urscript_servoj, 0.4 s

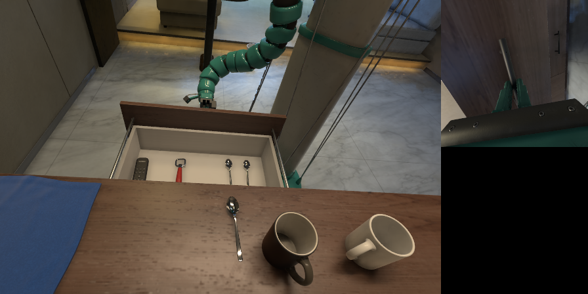R joints 72 -4 1 20 62 -35 -34, 377 -187 93, 66 68 -33, -24 -23 -94, 12. Torso joints 781. Camera 878 277 704, -55 -40 -73, -69 72 12
servoj([1.2565, -0.0749, 0.0190, 0.3406, 1.0766, -0.6141, -0.5884])
rq_move(228)
set_torso([0.781])

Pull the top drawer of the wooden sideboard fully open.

servoj([1.2263, -0.0665, 0.0582, 0.3357, 1.1607, -0.6079, -0.5807])
rq_move(255)
set_torso([0.780])
